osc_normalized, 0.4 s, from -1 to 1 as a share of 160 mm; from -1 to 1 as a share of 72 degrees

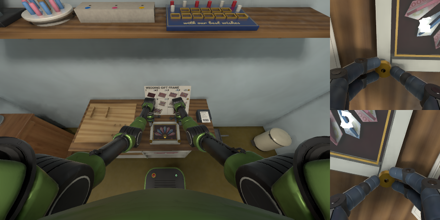R 566 -119 869, 4 0 -100, 94 34 4, 15, tips 0 -16 144, 12 15 146, -12 17 146. L 565 120 868, 5 -1 -100, -99 9 -5, 14, tips 0 16 144, 12 -15 146, -12 -15 145. Base. Head 0 57. Camera 126 1 1786, 53 0 -85, 0 -100 0

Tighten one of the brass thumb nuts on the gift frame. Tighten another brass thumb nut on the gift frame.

[0.005, 0.013, -0.001, -0.005, 0.001, -0.690, 0.99, 0.000, 0.000, 0.000, 0.000, 0.000, 0.000, 0.000, 0.000, 0.000, 0.008, 0.011, -0.007, -0.003, -0.002, -0.685, 1.00, 0.000, 0.000, 0.000, 0.000, 0.000, 0.000, 0.000, 0.000, 0.000, 0.000, 0.000, 0.000, 0.000, 0.000]
